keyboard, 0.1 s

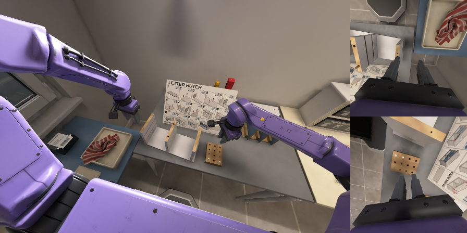R 231 520 266, -1 100 0, -19 0 98, 18. L -209 465 350, 0 100 0, -93 0 37, 46. Base. Head 14 52. Camera 694, 0 79 61, 100 0 0

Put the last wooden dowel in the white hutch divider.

R> d4 f9 s1 e4
